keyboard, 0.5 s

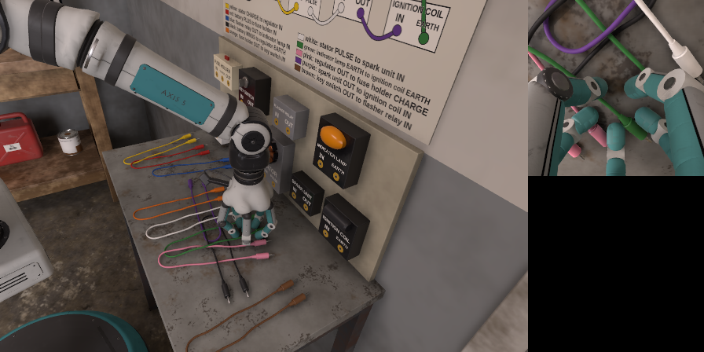R -11 538 524, 0 100 0, 95 0 30, 37, tips 0 -26 147, 25 -8 146, 15 22 147, -16 21 147, -24 -8 146. Base. Camera 553, 3 59 80, 100 -5 0

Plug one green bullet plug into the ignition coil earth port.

> d5 w2
